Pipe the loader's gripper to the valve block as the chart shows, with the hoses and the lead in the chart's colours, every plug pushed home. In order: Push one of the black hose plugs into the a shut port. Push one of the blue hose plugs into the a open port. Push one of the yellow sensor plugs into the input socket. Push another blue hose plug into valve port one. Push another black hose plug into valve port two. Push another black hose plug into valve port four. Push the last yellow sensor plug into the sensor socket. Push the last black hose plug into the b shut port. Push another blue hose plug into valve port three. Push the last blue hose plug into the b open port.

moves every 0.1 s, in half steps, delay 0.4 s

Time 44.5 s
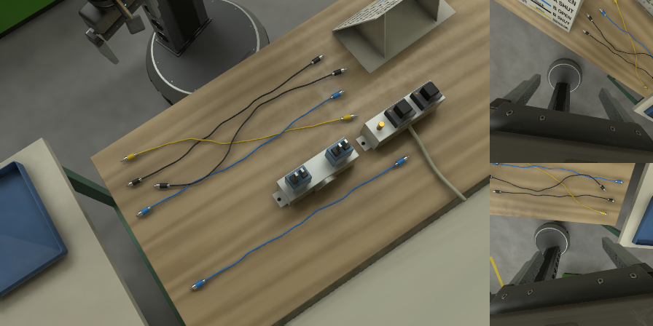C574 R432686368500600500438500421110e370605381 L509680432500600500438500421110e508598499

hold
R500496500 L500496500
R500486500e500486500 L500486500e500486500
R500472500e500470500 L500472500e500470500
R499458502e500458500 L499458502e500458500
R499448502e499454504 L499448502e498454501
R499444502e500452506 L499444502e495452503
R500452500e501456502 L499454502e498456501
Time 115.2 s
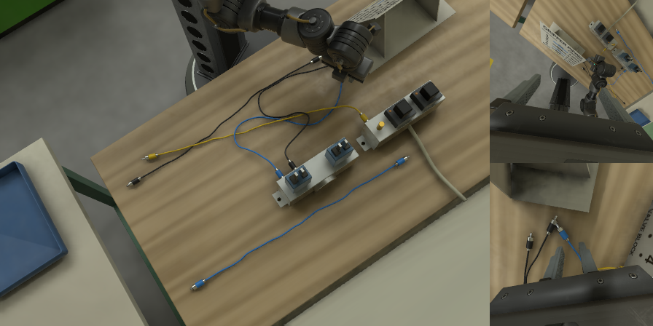C574 R543768385509598515587500450028e470728412 L567639417500600500452500412110e554558484

R500518513500480500500
R500514509500486500500
R502508505500492500500
hold
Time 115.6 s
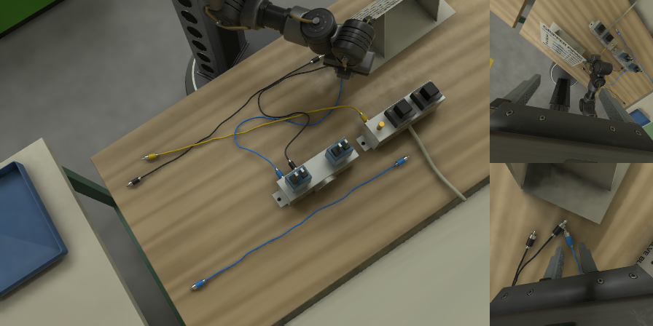C574 R543771389505598517596500471028e471727413 L566639417500600500452500412110e554558484

hold
R500498500500500500500
R500500500
R499502502
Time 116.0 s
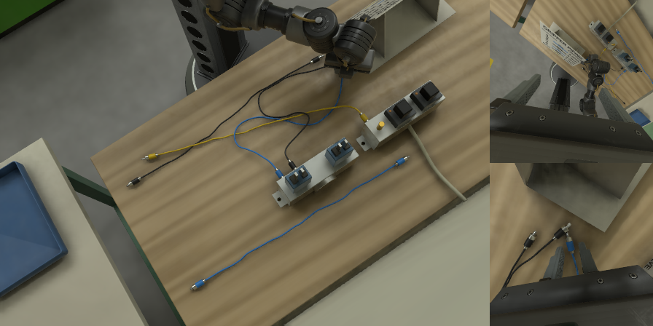C574 R543774390504598517598500480028e471727413 L566639417500600500452500412110e554558484

R499506502500498500500
R499510502
R499510502
R499510502
R497510501
R497510501
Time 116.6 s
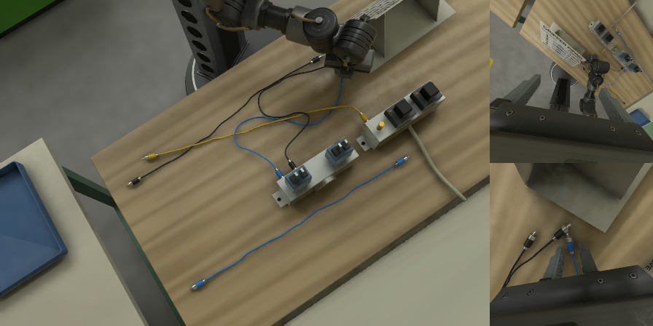C574 R543775390503598517598500481028e471727413 L566639417500600500452500412110e554558484

R497508501
R499506502
hold
hold
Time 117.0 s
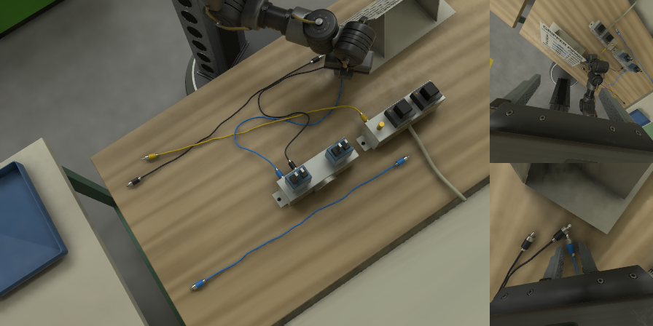C574 R543777391503598517598500481028e470728413 L567639417500600500452500412110e554558484

R498500499
hold
hold
R500500500
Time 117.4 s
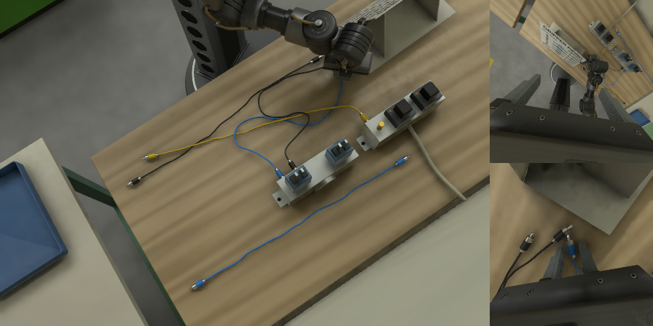C574 R543778391503598517598500481028e470728413 L567639417500600500452500412110e554558484

hold
R500500500500500500472
hold
hold
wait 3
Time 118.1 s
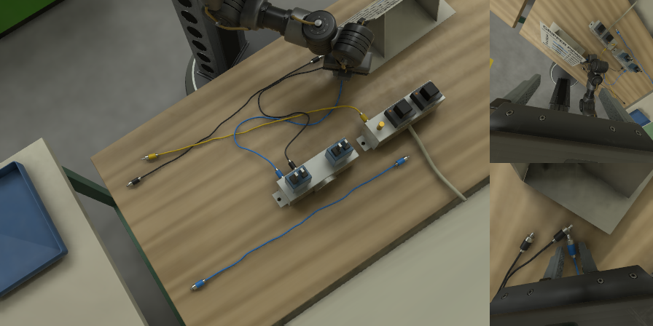C574 R543778391503598517598500481028e470728413 L567639417500600500452500412110e554558484

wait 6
R501492498500502500500
R503482495500506500500
R503476490500510500500
R502474487500512500500
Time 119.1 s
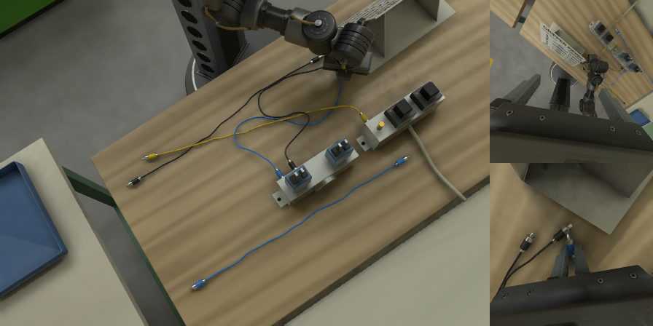C574 R543778391503598517598500481012e470728413 L567639417500600500452500412110e554558484

R503474486500516500500
R504478484500518500500
R503482486500518500500
R502488487500516500500
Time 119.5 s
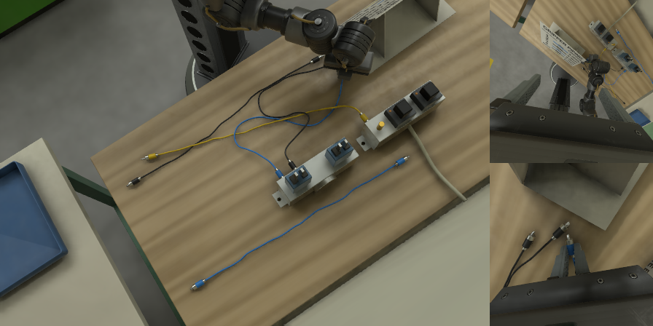C574 R543775389504598517597500476012e470728413 L567639417500600500452500412110e554558484

R502494492500512500500
R501498494500510500500
R502500496
R501500498
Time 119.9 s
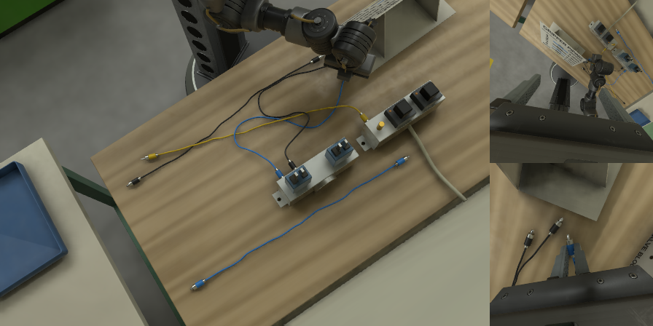C574 R544770386507598516593500463012e471728411 L567639417500600500452500412110e554558484

hold
hold
hold
hold
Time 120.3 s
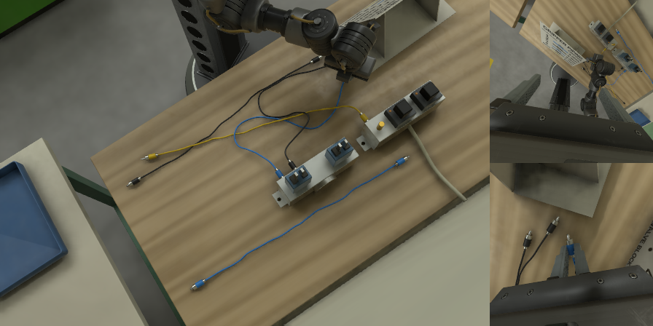C574 R544770385507598516591500459012e471728411 L566639417500600500452500412110e554558484

Re496502480
Re496502469
Re497502465
Re502500465
Re503498463
Re507496463
Re508496462
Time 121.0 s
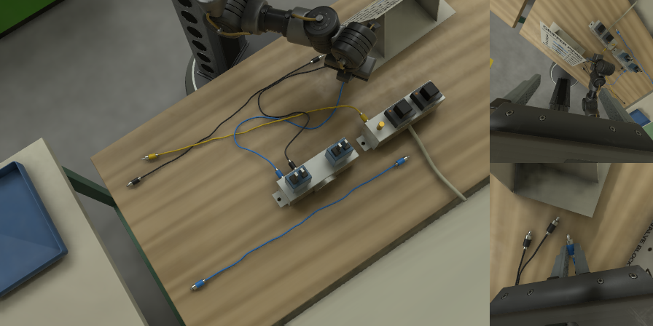C574 R544770385508598516591500459012e470728406 L567639417500600500452500412110e554558484

Re511494461
Re514492460
Re516490459
Re517490457
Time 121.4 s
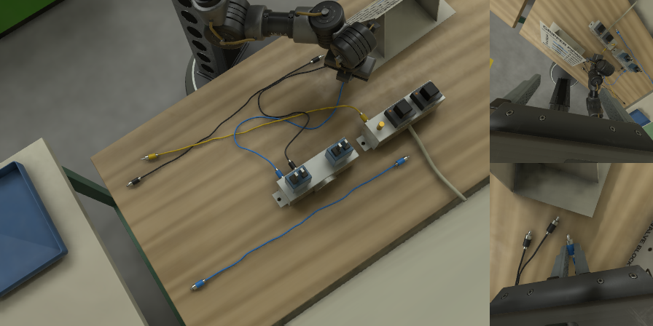C574 R544770385508598516591500459012e471727400 L567639417500600500452500412110e554558484

Re516490463
hold
hold
hold
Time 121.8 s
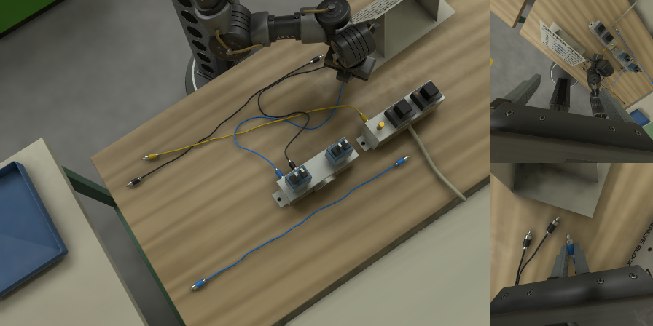C574 R544770385508598516591499459012e474725390 L566639417500600500452500412110e554558484

hold
hold
hold
hold
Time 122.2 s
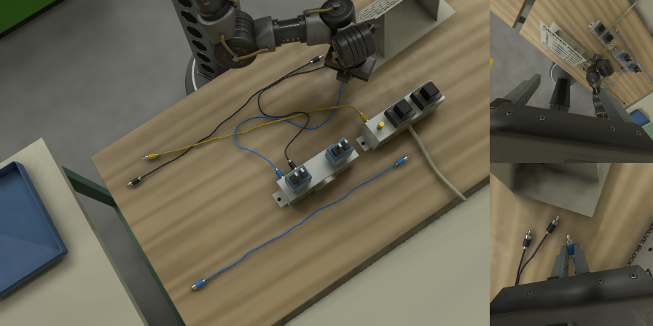C574 R544770385507598516591500459012e475725387 L566639417500600500452500412110e554558484

hold
R500500500500502500500
R501498498500504500500
R504498497500508500500e498502508
R506498496500514500500e496504516
R507498495500520500500e495506522
R508498493500524500500e495506524
R510498494500528500500e495506529
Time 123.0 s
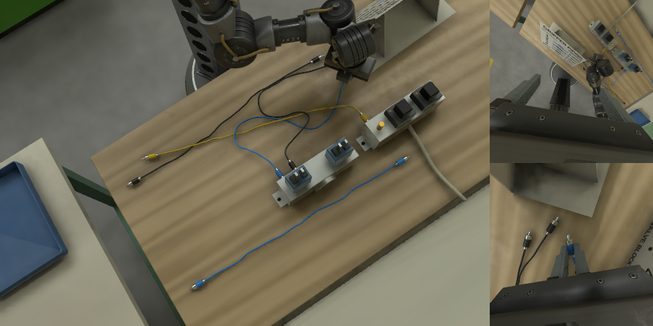C574 R544770385508598516591500458012e475725387 L566639417500600500452500412110e554558484

R513498493500530500500e495504531
R513498491501532498500e497504532
R515496492501536498500e497504532
R515496492500538500500e495504531
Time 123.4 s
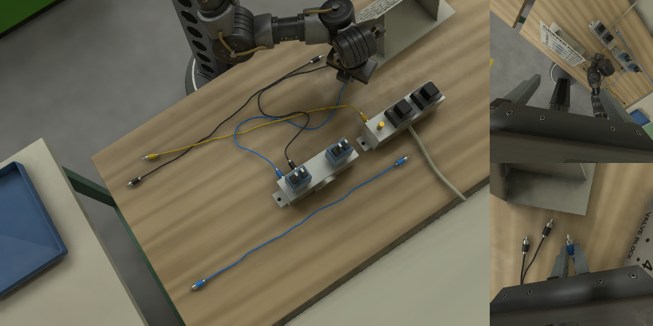C574 R545769384509598515584500446012e475726392 L567639417500600500452500412110e554558484

R517498493498538499500e497502528
R518496496499540497500e498502526
R518496496501540498500e498502521
R518498496501540498500e500500518
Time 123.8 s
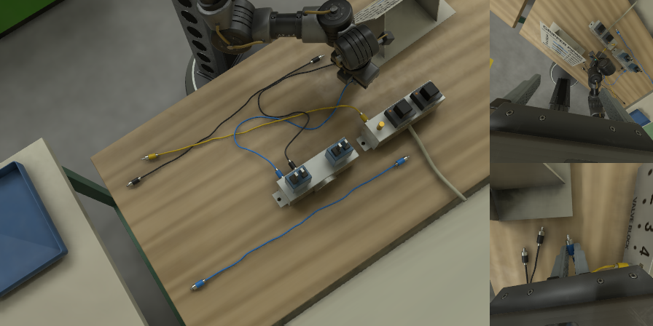C574 R549769382513598513566501425012e474727400 L567639417500600500452500412110e554558484

R519498498501542498500e500500513
R518496500501540498500e498500508
R518496500501540498500e499502502
R517496502501538498500e499500497
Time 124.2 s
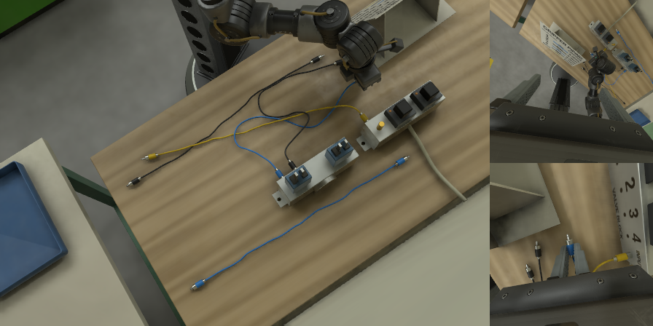C574 R552768381517598509546500411012e474727403 L566639417500600500452500412110e554558484

R513494497501538498500e500500496
R507490490501536498500e500500496
R502488483501534498500e500500496
R496488480501534498500e502498496
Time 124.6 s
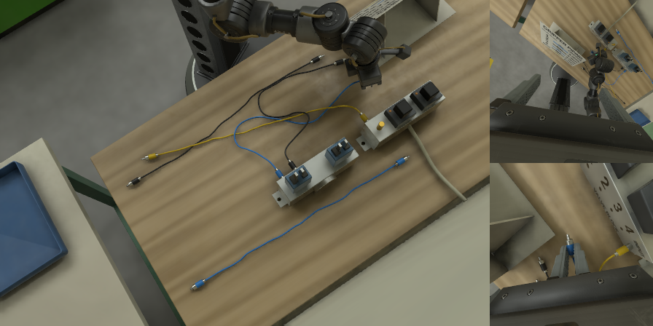C574 R556768381519598504518500402012e474727405 L567639417500600500452500412110e554558484

R492488480500532500500e503498499
R488490483500532500500e503500499
R487494482500530500500e503500499
R484496483501530498500e504500502
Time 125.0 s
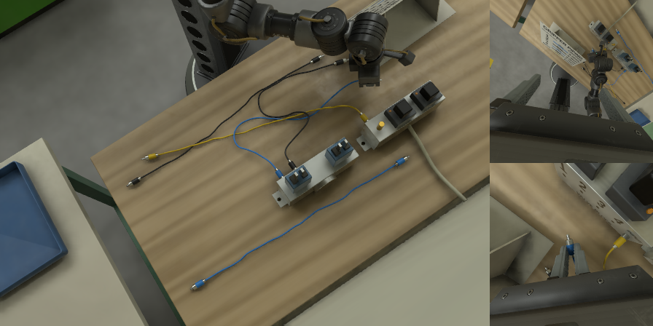C574 R558766379521598498492500400012e474727403 L567639417500600500452500412110e554558484

R483496485499528497500e505498503
R482498487500524500500
R482498487500522500500e504498504
R483500489500520500500e506500505
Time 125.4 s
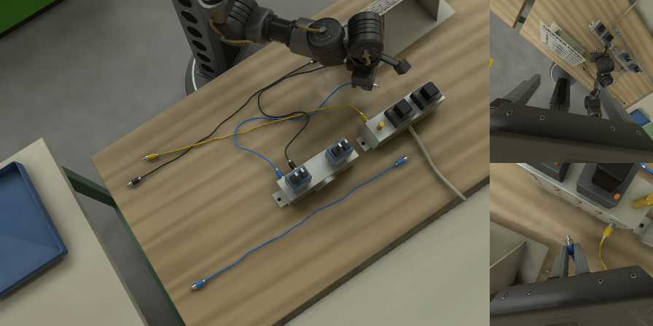C574 R555764374520598493467500406012e474727403 L567639417500600500452500412110e554558484

R485500490500518500500e506500505
R485502490500516500500e504500504
R487502494500512500500
R491502495500508500500
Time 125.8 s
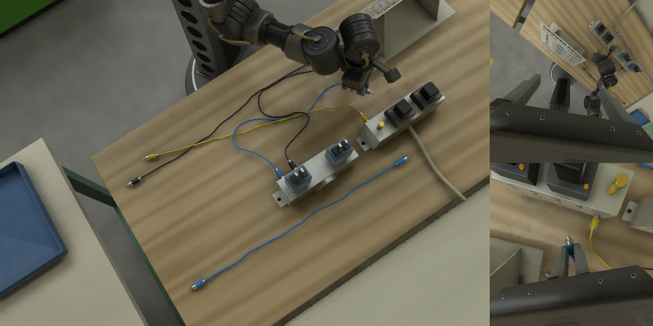C574 R552764372520597490452500412012e475727403 L566639417500600500452500412110e554558484

R495500497e504498504
R498500499500502500500
hold
hold
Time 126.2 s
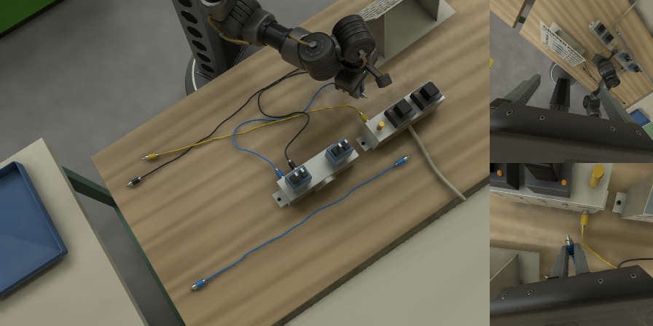C574 R549764370519597487442500418012e475727404 L567639417500600500452500412110e554558484

hold
hold
hold
R506500501502502501500
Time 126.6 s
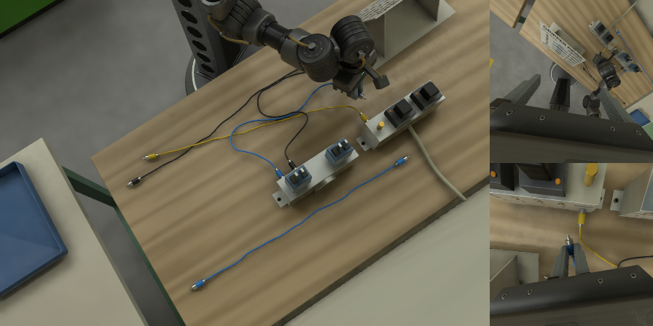C574 R548764369518597487441500420012e476727404 L566639417500600500452500412110e554558484

R516504499504504502500
R526508497504506502500
R535510497505508503500
R538514499508510502500
R541514503508512502500
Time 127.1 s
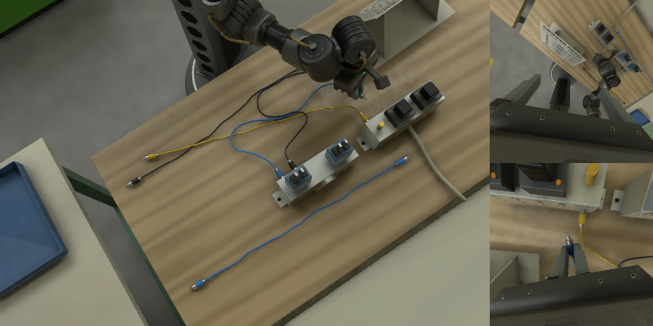C574 R549764370518598487440501420012e476726404 L566639417500600500452500412110e554558484

R541512507506512501500
R540510509505512498500
R539510511505512498500
R538510513505512498500
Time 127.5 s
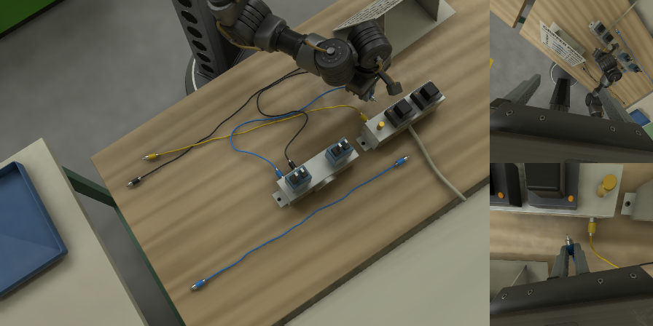C574 R557767369515598491435503424012e481725399 L567639417500600500452500412110e554558484

R539512515505514498500
R540512518504514497500
R538508519502512496500
R536506522499512497500
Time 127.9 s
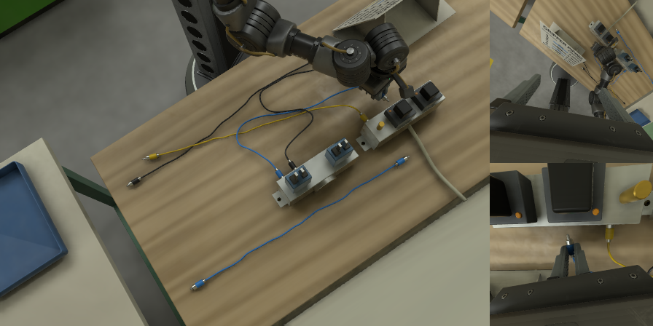C574 R566770371514599494427506431012e488721392 L566639417500600500452500412110e554558484

R537504523497512496500
R537502525496510496500
R534500522497508496500
R530500520499506497500
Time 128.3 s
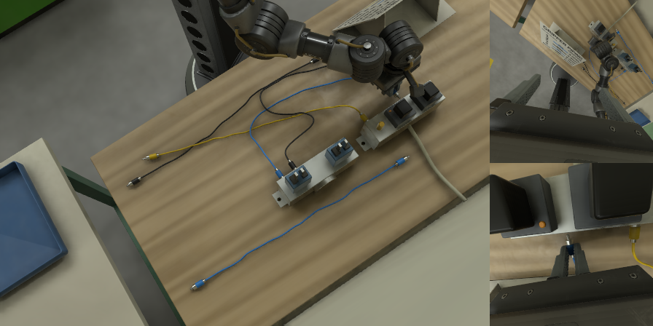C574 R573772375515599494422508438012e491719389 L567639417500600500452500412110e554558484

R526498515
R517498511500502500500
R509498505
hold
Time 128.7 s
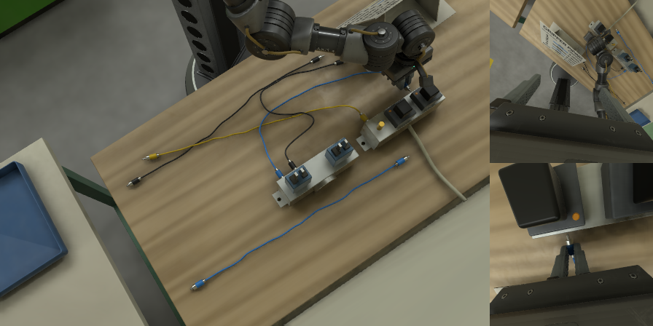C574 R581772379517598490418508444012e496716387 L567639417500600500452500412110e554558484

hold
hold
hold
hold
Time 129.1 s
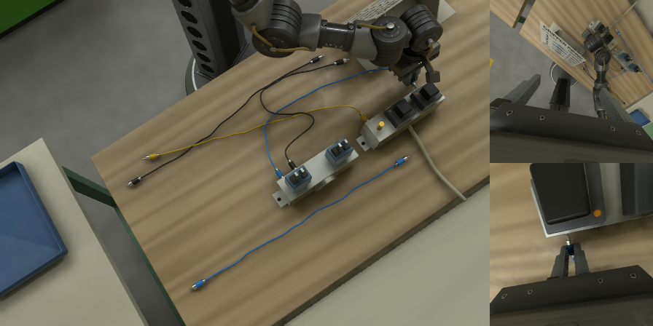C574 R584772381517598490417509445012e499714388 L567639417500600500452500412110e554558484

hold
R500498500
R501498498
hold
